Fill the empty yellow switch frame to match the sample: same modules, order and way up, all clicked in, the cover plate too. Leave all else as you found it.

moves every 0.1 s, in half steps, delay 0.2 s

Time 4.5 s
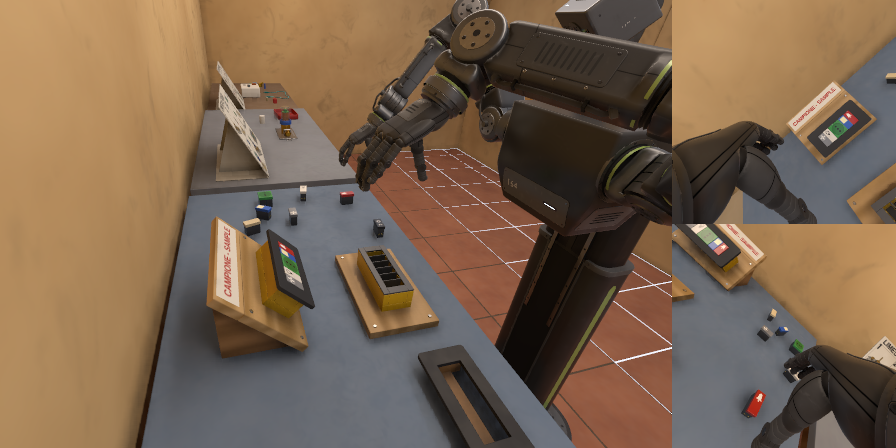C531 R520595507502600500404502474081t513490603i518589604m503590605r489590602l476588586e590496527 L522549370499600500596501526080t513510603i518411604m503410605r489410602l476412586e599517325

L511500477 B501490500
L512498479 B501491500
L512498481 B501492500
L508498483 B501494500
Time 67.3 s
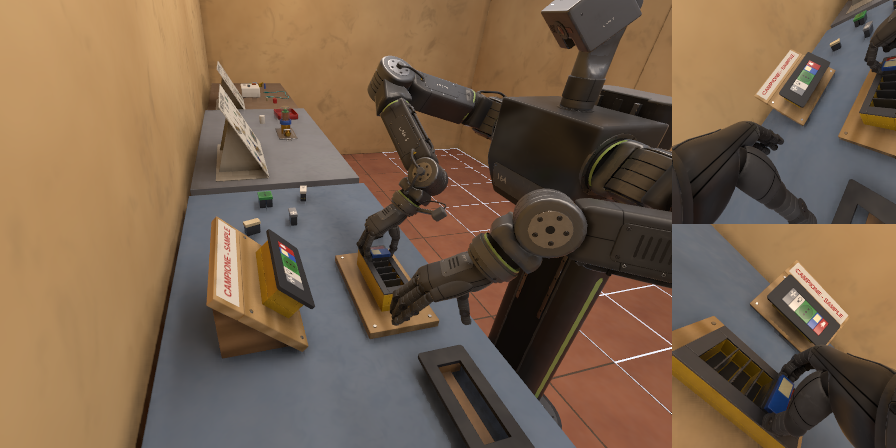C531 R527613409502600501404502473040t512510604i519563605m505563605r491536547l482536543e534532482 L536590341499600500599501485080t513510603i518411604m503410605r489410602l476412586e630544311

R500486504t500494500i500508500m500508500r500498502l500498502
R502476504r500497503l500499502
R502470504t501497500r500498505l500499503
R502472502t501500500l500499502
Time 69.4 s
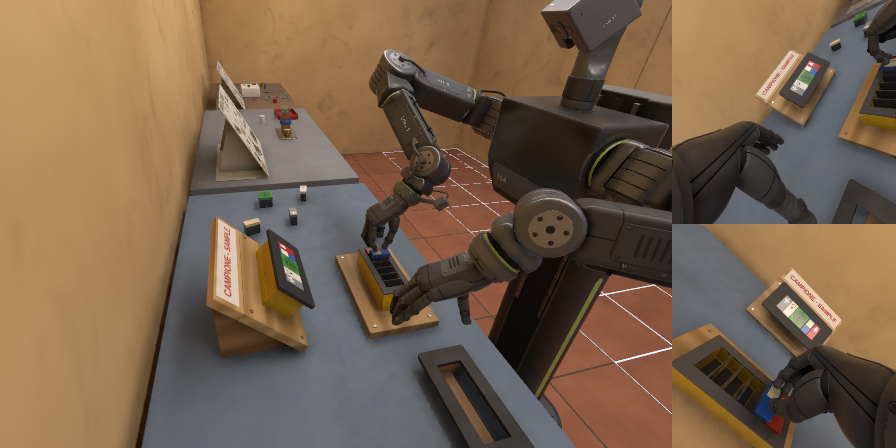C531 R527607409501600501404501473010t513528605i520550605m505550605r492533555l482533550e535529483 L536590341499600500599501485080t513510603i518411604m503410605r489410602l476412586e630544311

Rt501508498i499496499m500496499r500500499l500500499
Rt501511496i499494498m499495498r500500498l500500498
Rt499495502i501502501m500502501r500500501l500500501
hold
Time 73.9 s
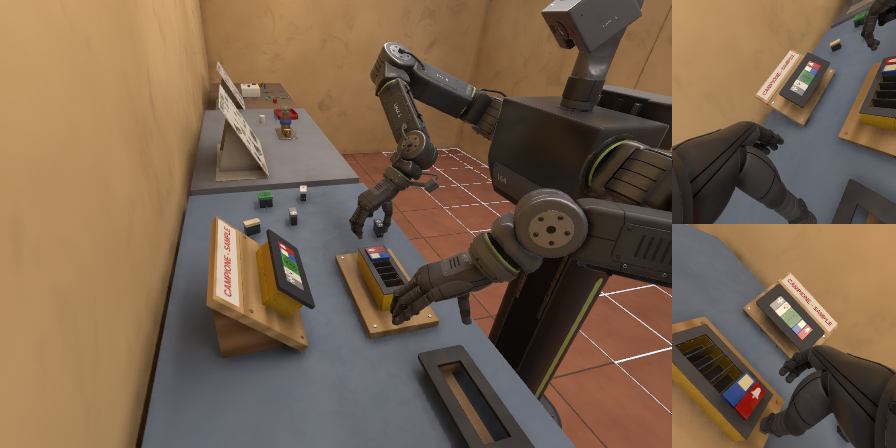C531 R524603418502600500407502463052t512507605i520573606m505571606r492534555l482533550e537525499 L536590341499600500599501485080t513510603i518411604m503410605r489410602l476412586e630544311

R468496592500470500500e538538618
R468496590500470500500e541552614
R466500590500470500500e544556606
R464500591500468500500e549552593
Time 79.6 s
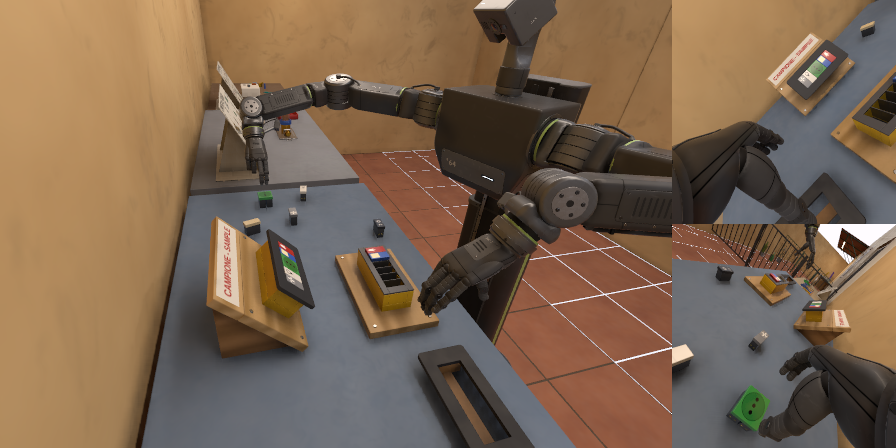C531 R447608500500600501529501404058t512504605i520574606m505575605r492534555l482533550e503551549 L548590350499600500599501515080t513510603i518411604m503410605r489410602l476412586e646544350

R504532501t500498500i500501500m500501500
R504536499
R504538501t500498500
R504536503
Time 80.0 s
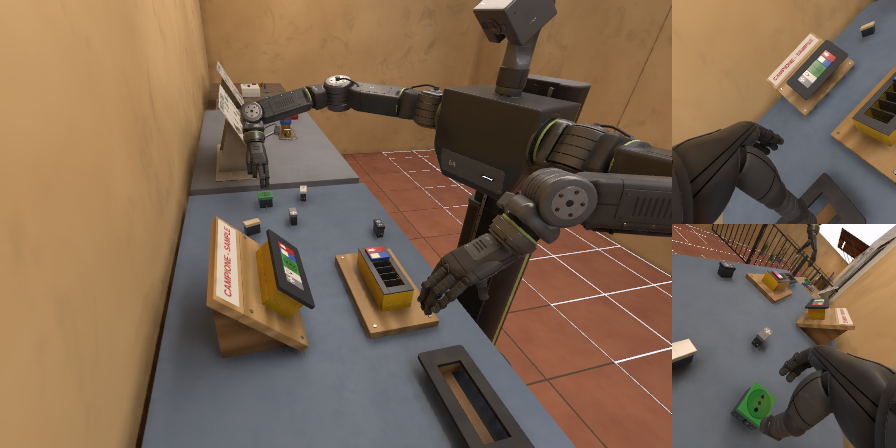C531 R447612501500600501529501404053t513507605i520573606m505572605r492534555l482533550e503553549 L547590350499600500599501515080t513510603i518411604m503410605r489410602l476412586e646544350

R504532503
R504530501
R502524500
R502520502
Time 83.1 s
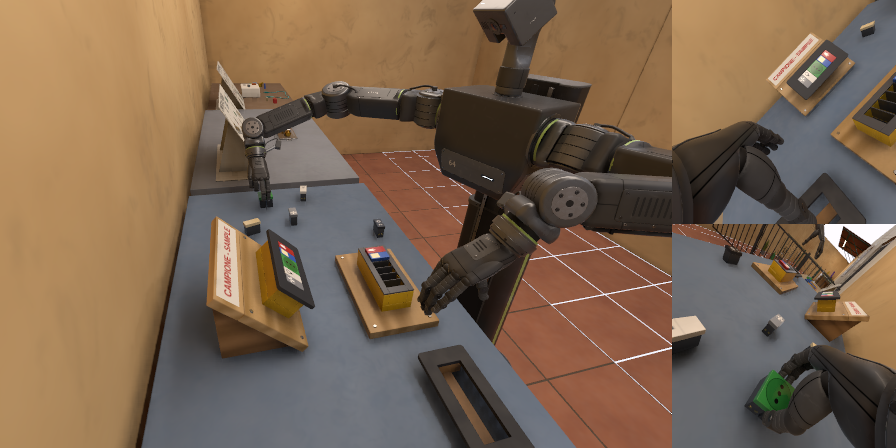C531 R447623501500600501529501404038t513513604i520564605m506564605r492534551l482533546e502557547 L547590350499600500599501515080t513510603i518411604m503410605r489410602l476412586e646544350

R506466499
R506452499500502502500
R514438492500504502500r500501499l500501499e510472520 Le498500500
R528430481500508500500
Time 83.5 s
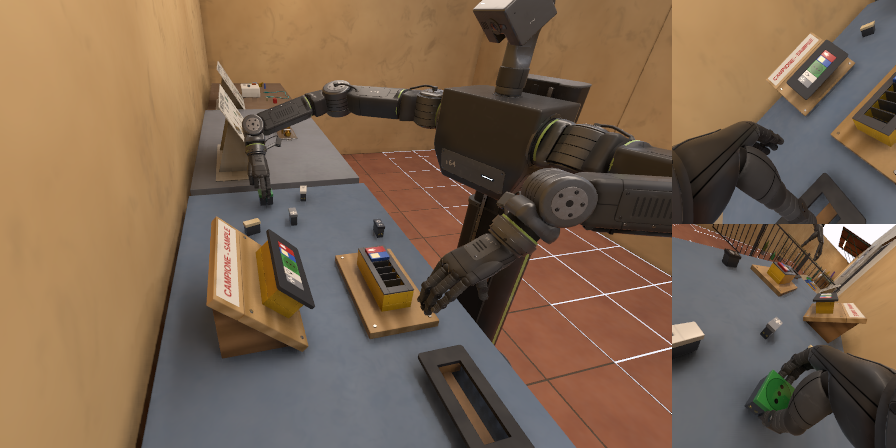C531 R448620501500600501529501404038t513513604i520564605m506564605r492533549l482533544e503556548 L547590350499600500599501515080t513510603i518411604m503410605r489410602l476412586e646544350

R545430468500516500500
R560440455500524500500
R568454446500530500500r499501499l500501500
R571466440498534500500
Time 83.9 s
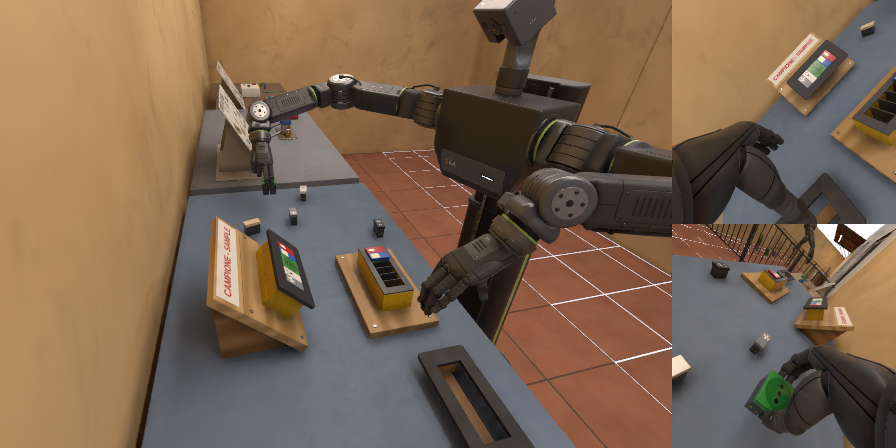C531 R452609497499600502523502403038t513513604i520564605m506564605r492534548l482534543e506552554 L547590350499600500599501515080t513510603i518411604m503410605r489410602l476412586e646544350

R571474438498536500500
R572478434498536498500
R570480432498536498500
R571484430498536500500
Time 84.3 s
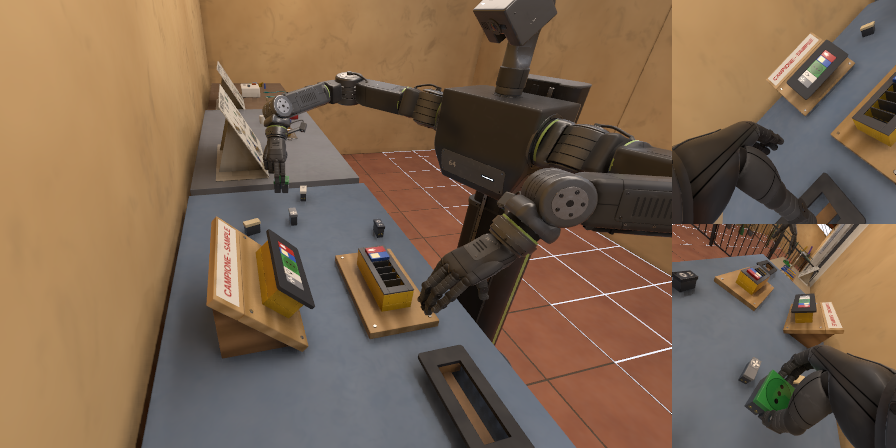C531 R464603487499600502503502400038t513513604i520564605m506564605r491535547l482535543e512550561 L548590350499600500599501515080t513510603i518411604m503410605r489410602l476412586e646544350

R571488428498536500500e499486496
R573492429498536500500
R571494428498538500500
R565498429498538500500
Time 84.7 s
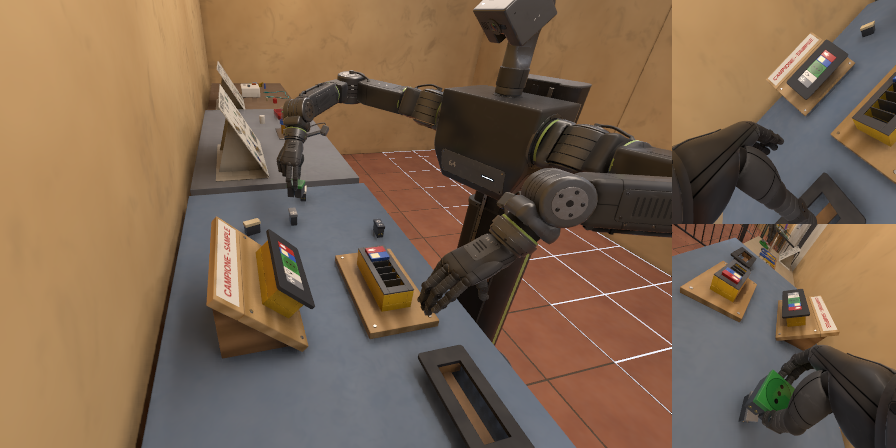C531 R476601475500600502481502402038t513513604i520564605m506564605r491535547l482535543e513550563 L548590350499600500599500515080t513510603i518411604m503410605r489410602l476412586e646544350

R563500429498538500500
R560502430498538500500
R562502431498540500500
R564500433498540500500
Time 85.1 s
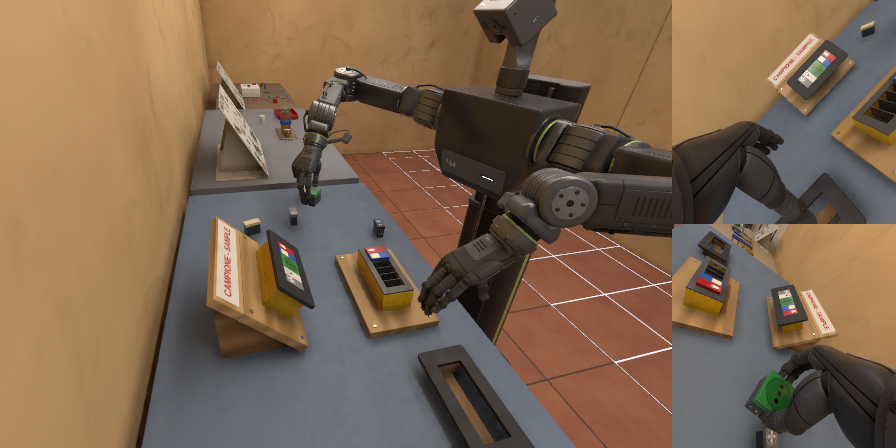C531 R487601463500600502460502408038t513513604i520564605m506564605r491535547l482535543e510547559 L548590350499600500599501515080t513510603i518411604m503410605r489410602l476412586e646544350

R562498431498540500500
R561494428498540500500e455470397
R560494424498538500500
R560494422498538500500
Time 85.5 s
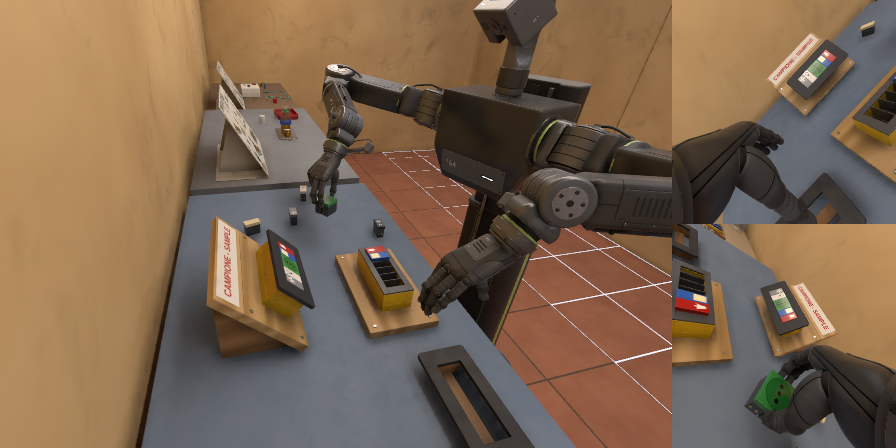C531 R498601451501600502440502420038t513513604i520564605m506564605r491535547l482535543e502543546 L548590350499600500599501515080t513510603i518411604m503410605r489410602l476412586e646544350

R562496422498538500500e474462359
R564500425498538500500e491444347
R559498426500536500500e510430343
R551498424500536500500e528430346
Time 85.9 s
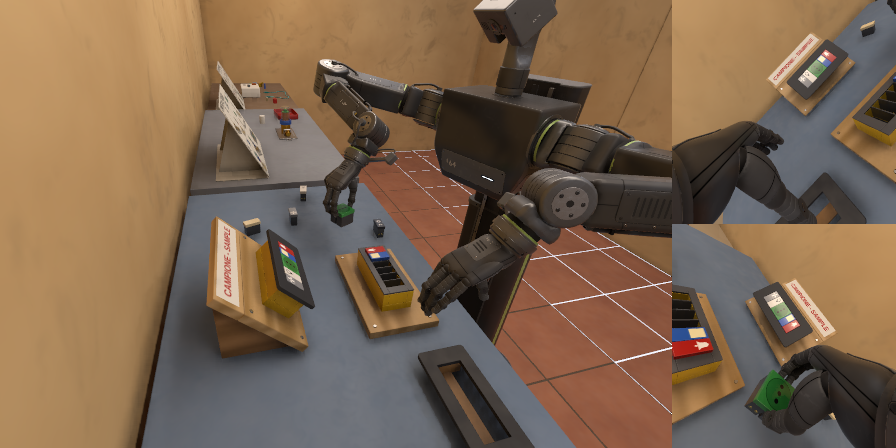C531 R508600437501600501423502436038t513513604i520564605m506564605r491535547l482535543e496538525 L548590350499600500599501515080t513510603i518411604m503410605r489410602l476412586e646544350

R545498423500534500500e543434353
R544500421500532500500e556438360
R544502419500530500500e565448366
R547502417498528502500t503525494m499487496r500501499e576454372
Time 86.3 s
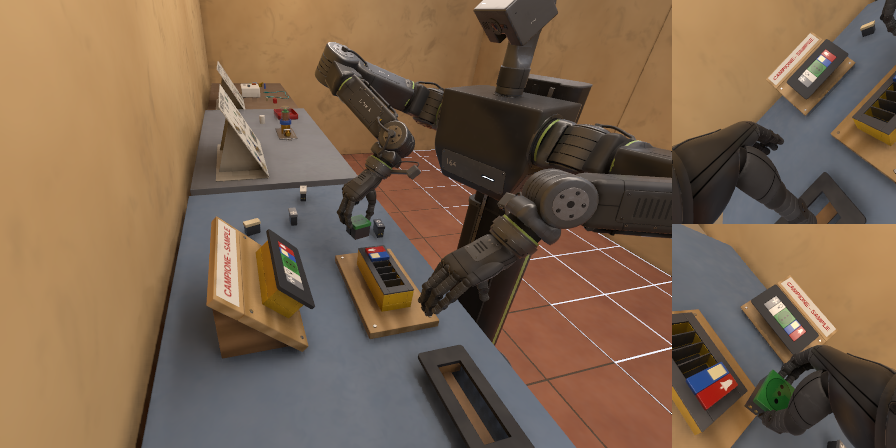C531 R516601424502600501412502453038t513513604i520564605m506564605r491535547l482535543e500527499 L548590350499600500599501515080t513510603i518411604m503410605r489410602l476412586e646544350

R546502421498524502500e573470388
R542502429498518502500e560490410
R534506441498514500500e538516432
R525512454498510500500e516538450
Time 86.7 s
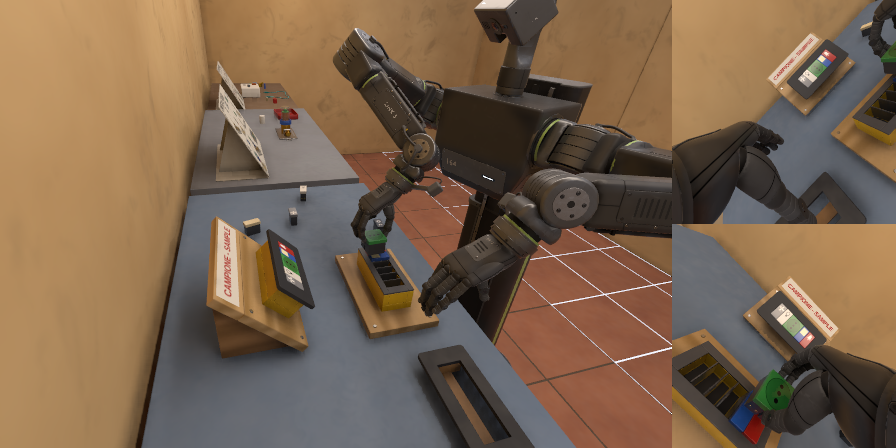C531 R524601409501600501405501468038t514513605i520564605m506564605r491536547l482535543e512518477 L548590350499600500599501515080t513510603i518411604m503410605r489410602l476412586e646544350

R516520470e498548467
R509522485e489548482
R503518496e490536490
R502510502
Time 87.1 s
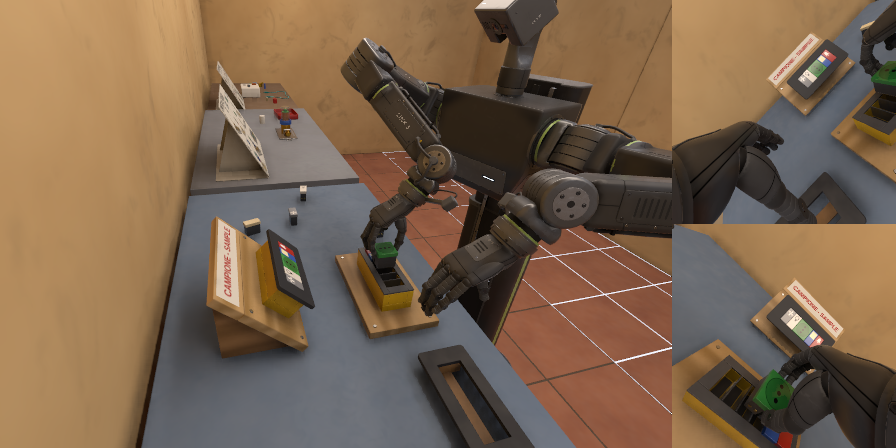C531 R528604401501600500403501474038t514513605i520564605m506564605r491536547l482535543e517522467 L548590350499600500599501515080t513510603i518411604m503410605r489410602l476412586e646544350

hold
hold
hold
Rt500525494
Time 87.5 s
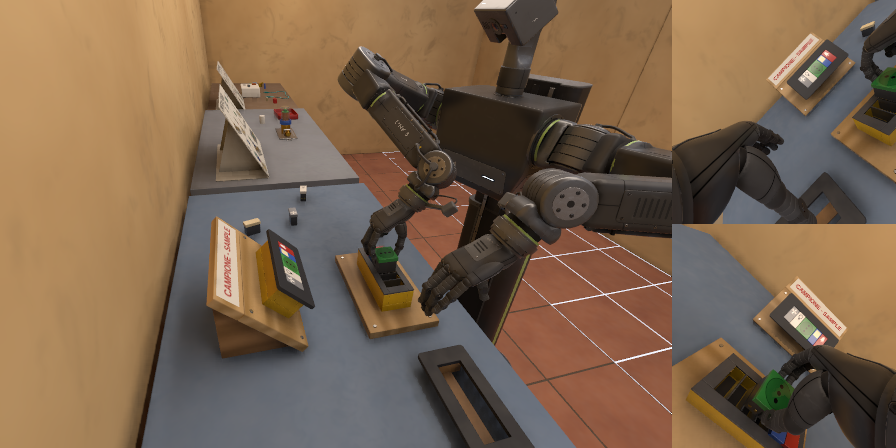C531 R529606401501600500404501474038t514513605i520564605m506563605r491536547l482535543e516527466 L548590350499600500599501515080t513510603i518411604m503410605r489410602l476412586e646544350

hold
R499498504500502500500
hold
R499498504
hold
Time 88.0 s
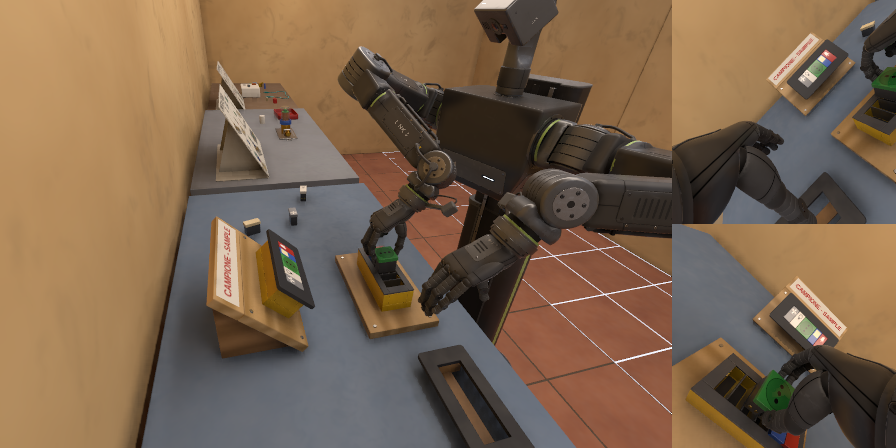C531 R528606401501600500403501474038t513513604i520564605m506564605r491536547l482535543e515527466 L548590350499600500599501515080t513510603i518411604m503410605r489410602l476412586e646544350

hold
R501498504500498500500
R505498507
R506498509
R506498509
R505500507
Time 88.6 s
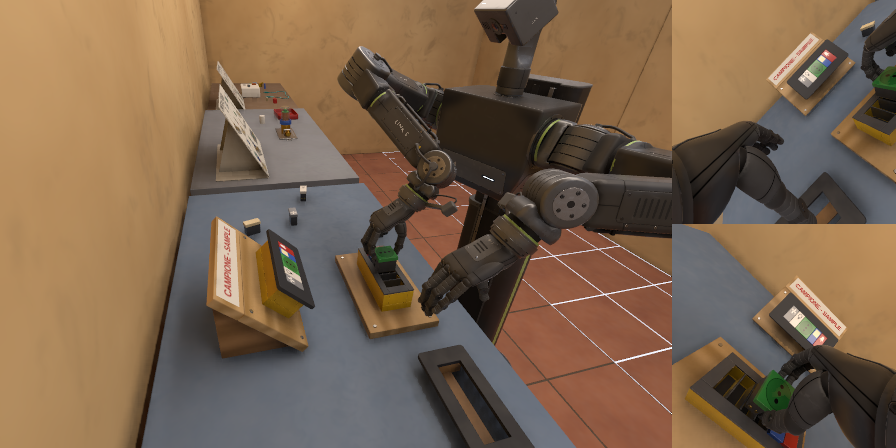C531 R529606401501600500404501474038t513513604i520564605m506564605r491536547l482535543e515526466 L548590350499600500599501515080t513510603i518411604m503410605r489410602l476412586e646544350

R503502505
R501504504
R502504502
R502504502
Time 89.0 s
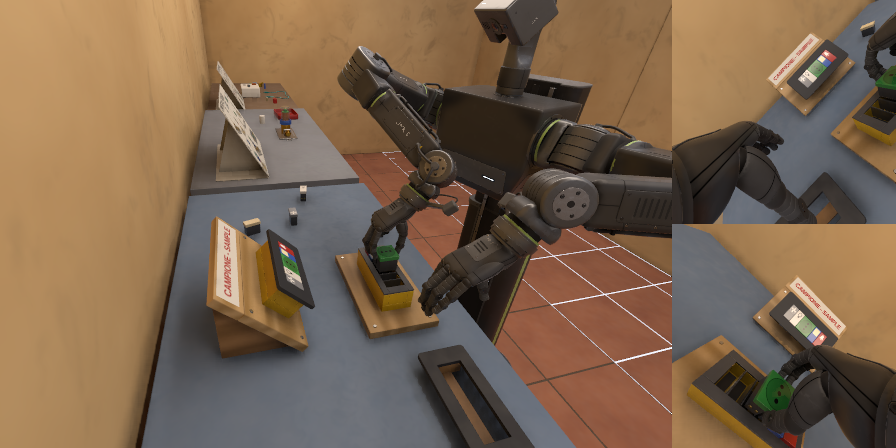C531 R529606402501600500404501474038t513513604i520564605m506564605r491536547l482535543e515526466 L548590350499600500599501515080t513510603i518411604m503410605r489410602l476412586e646544350

R502504502
R502504502
R502504502
R502506502
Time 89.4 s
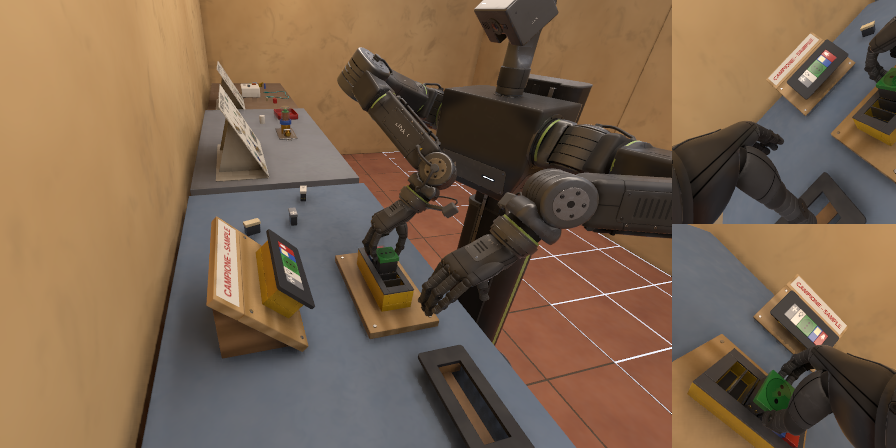C531 R529607402501600500404501474038t513513604i520564605m506564605r491536547l482535543e515527466 L548590350499600500599501515080t513510603i518411604m503410605r489410602l476412586e646544350

R502510502
R502512502
R500512502e494516499
R500510502e492520498
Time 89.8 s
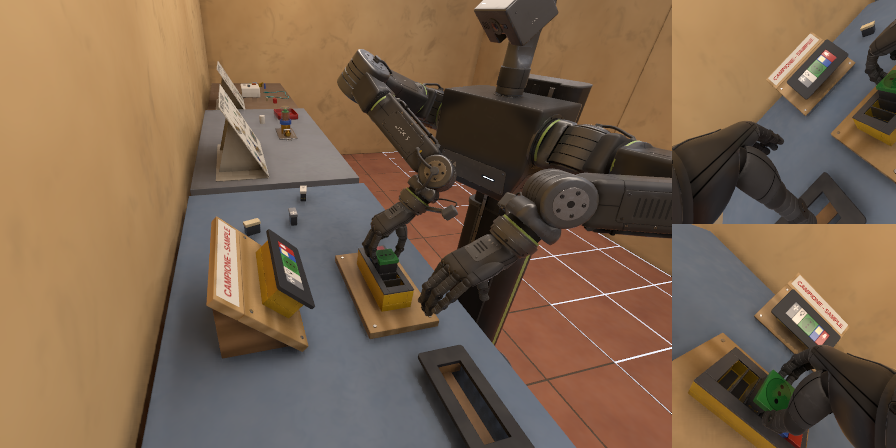C531 R529608402501600500404501474038t513513604i520564605m506564605r491536547l482535543e515528466 L548590350499600500599501515080t513510603i518411604m503410605r489410602l476412586e646544350

R501510504
R501510504
R501510504
R502508502
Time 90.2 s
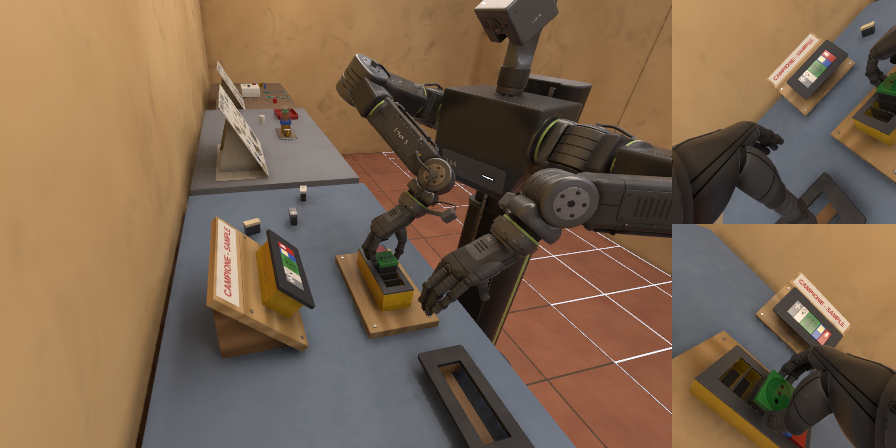C531 R529610402501600500404501474038t513513604i520564605m506564605r491536547l482535543e514530465 L548590350499600500599501515080t513510603i518411604m503410605r489410602l476412586e646544350

R502506502
hold
R500498502
R502498502
hold
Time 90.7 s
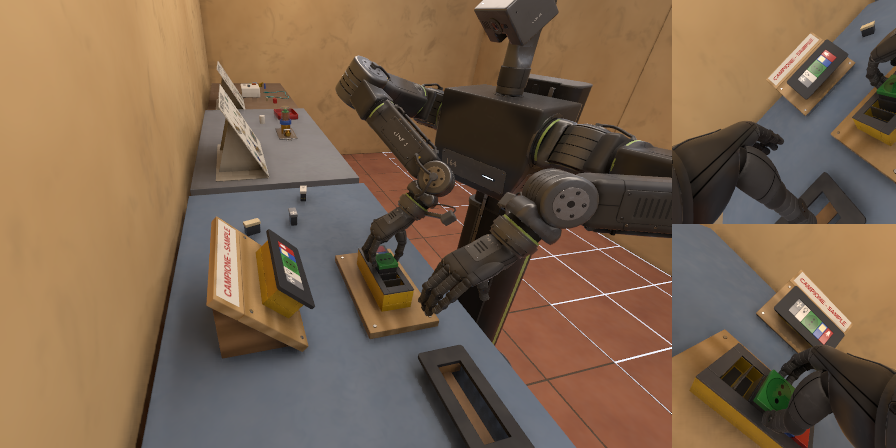C531 R529611402501600500404501474038t513513604i520564605m506564605r491536547l482535543e514531465 L548590350499600500599501515080t513510603i518411604m503410605r489410602l476412586e646544350

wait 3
Rt502523495
Rt501511498i499494499m500494498
Rt500499500i500501500m500500501
Rm500501500
Rt500499500i500502500m500502500
Rt500498500i500502500m500502499
R501500504t500497500i500503500m500503500
Rt500495500i500506500m500506500r500500501l500500502
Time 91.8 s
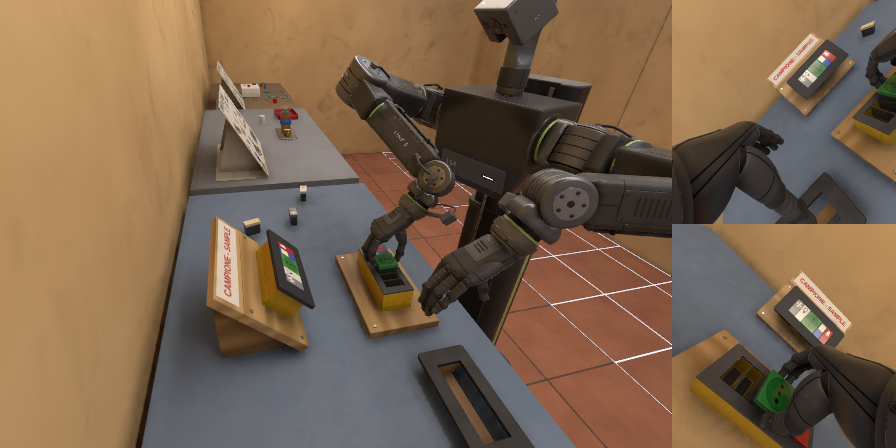C531 R530611402501600500404501474043t513511604i520566605m506566605r491536547l482535543e514531465 L548590350499600500599501515080t513510603i518411604m503410605r489410602l476412586e646544350

Rt500497500i500504500m500504500r500498505l500498504
Ri500503500m500503500r500499504l500499503
Rr500498504l501498504
R500492500r500499504l501499503
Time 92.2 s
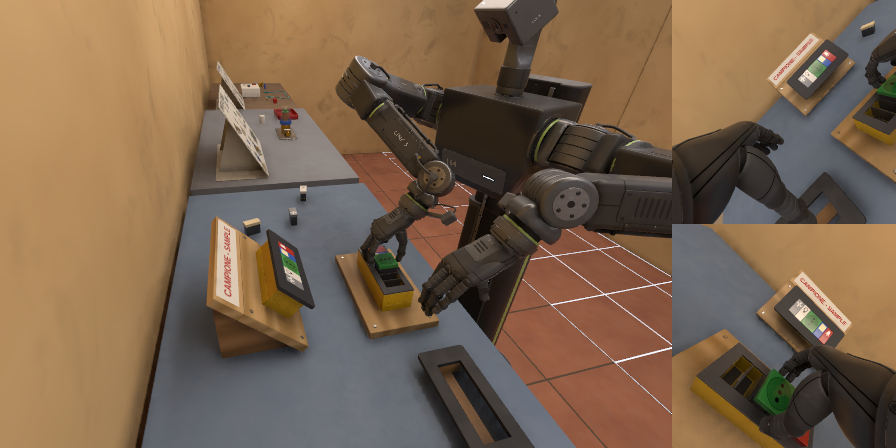C531 R530611402501600500404501474052t513507604i520571605m506571605r491535550l481534545e514531465 L548590350499600500599501515080t513510603i518411604m503410605r489410602l476412586e646544350

R500484500r500499504
R500478498r500500503
R500478500l500500501
R500482500
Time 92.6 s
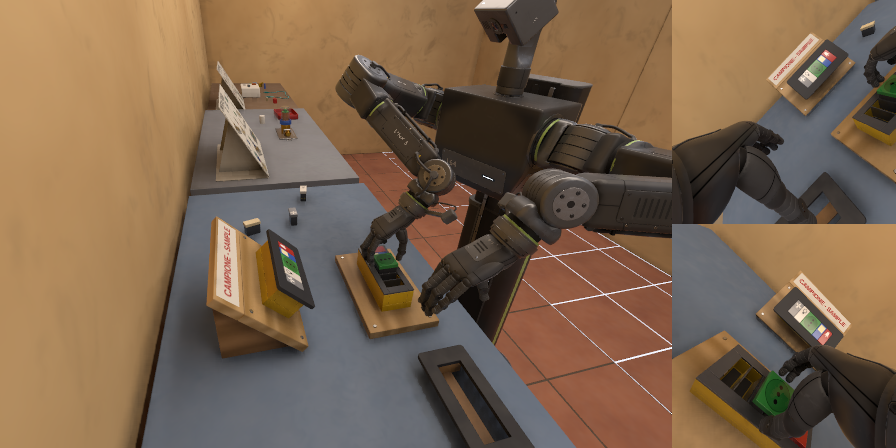C531 R530610402501600500404501474053t513506604i520572605m506572605r491533554l482533549e514531465 L548590350499600500599501515080t513510603i518411604m503410605r489410602l476412586e646544350

hold
hold
Rt500501500i500499500m500499500
Rt500504500i500498500
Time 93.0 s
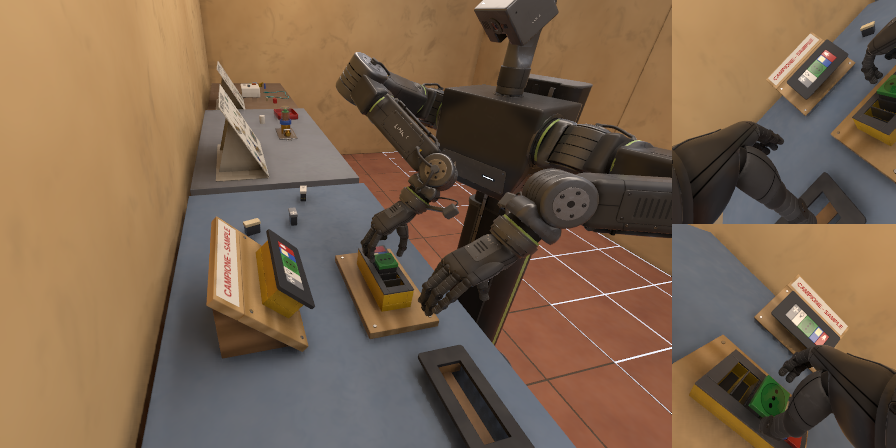C531 R529607401501600500404501474053t513506604i520572605m506572605r491534555l482533550e514529466 L548590350499600500599501515080t513510603i518411604m503410605r489410602l476412586e646544350

Rt500511500i499495500m500495500r500500499l501500499
R500498502t500504500i500498500m500498500r501500500l501500500
Rt499500500r500500501
Rt500502500i500495500m500496500r500500501l500500501
Rt500509500i500489500m500490500
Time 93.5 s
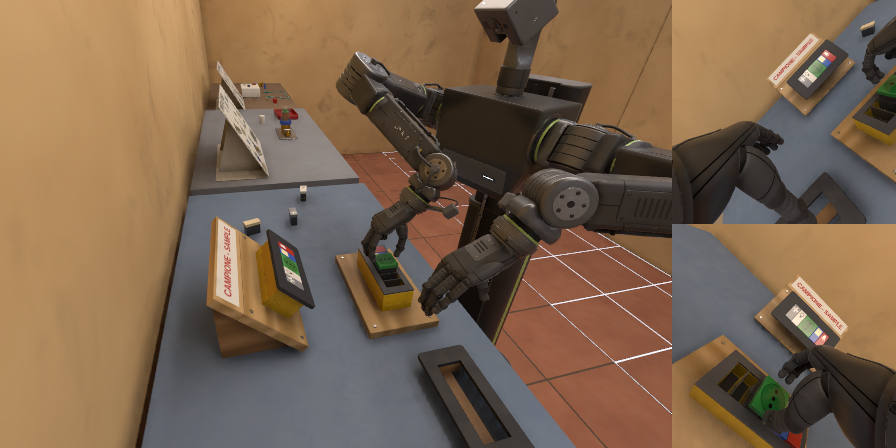C531 R529607401501600500404501474043t513513605i520568605m506568605r492534555l482533549e514529466 L548590350499600500599501515080t513510603i518411604m503410605r489410602l476412586e646544350

Rt500511500i500488500m500488500
Rt500511500i500488500m500488500
Rt500511500i500489500m500488500
Rt500506500i500494500m500495500
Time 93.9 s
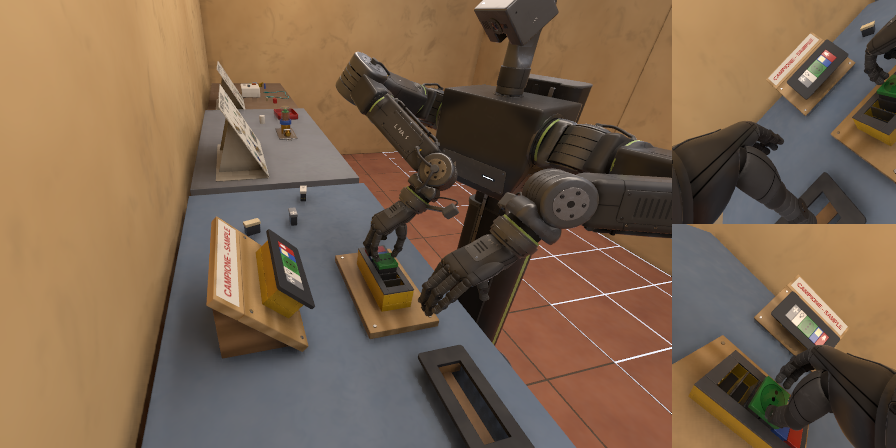C531 R529607401501600500404501474025t513520605i520558605m506559605r492534556l482533550e514529466 L548590350499600500599501515080t513510603i518411604m503410605r489410602l476412586e646544350

Ri500495500m500495500
Rt500502499i500498499m500498499
Rt501509497i499494498m499494498r500500498l500500499
Rt500503499i500498499m500499499r500500499l501500500
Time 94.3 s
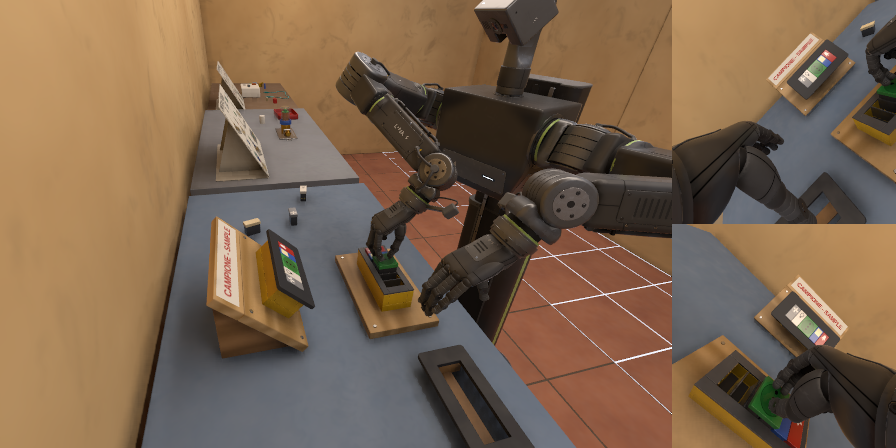C531 R529607401501600500404501474009t513528605i520549606m506550605r492534556l482533550e514529466 L548590350499600500599501515080t513510603i518411604m503410605r489410602l476412586e646544350

Rt500508498i499496499m500496499r500500498l500500499
Rt501512495i499494498m500495497r500500498l501500498
Rt501513495m499494497
Rt499494503i501504502m500504502r500500502l500500501
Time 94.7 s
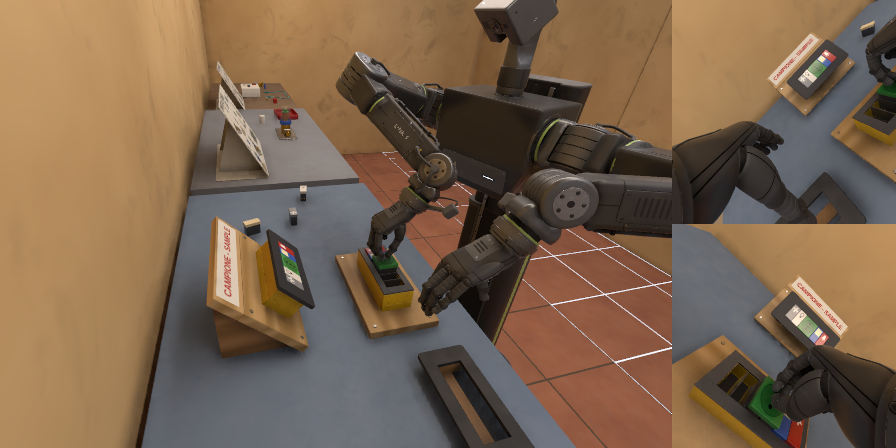C531 R529607401501600500404501474000t513535603i519545604m505546604r492534554l482533549e514529466 L548590350499600500599501515080t513510603i518411604m503410605r489410602l476412586e646544350

Rr500500502
Ri500504501
R501500504t500496501r500500501
R501504504
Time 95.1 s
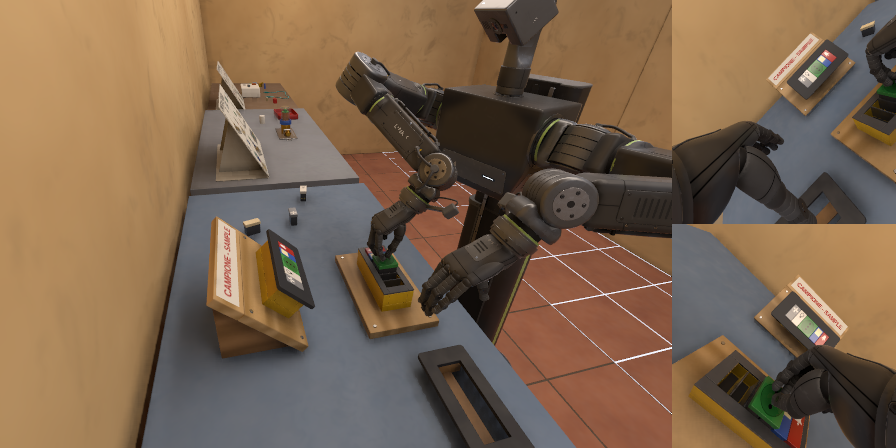C531 R529607401501600500404501474003t512532604i520548606m505548605r492534555l482533550e514529466 L548590350499600500599501515080t513510603i518411604m503410605r489410602l476412586e646544350

R503506505
R504506503
R502506502
R502510502
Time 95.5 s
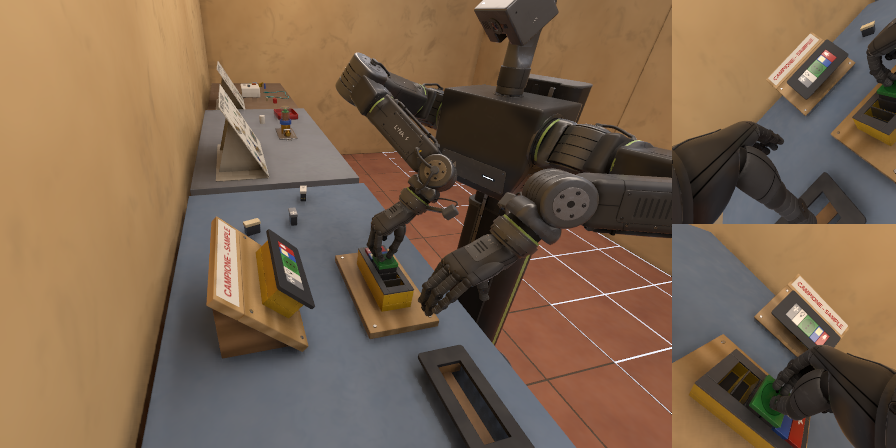C531 R529608401501600500404501474006t512530605i520549605m505549605r492533556l482533550e514530466 L548590350499600500599501515080t513510603i518411604m503410605r489410602l476412586e646544350

R500512502
R500514502
R500516502
R500518502
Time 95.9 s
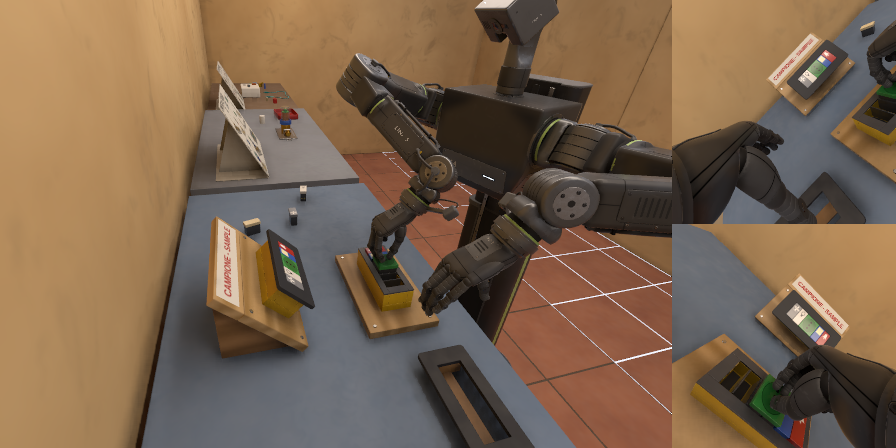C531 R530608401501600500404501474006t512530605i520549605m505549605r492533556l482533550e514530465 L548590350499600500599501515080t513510603i518411604m503410605r489410602l476412586e646544350

R500518502
R502516502t501500500
R500516502
R500514502
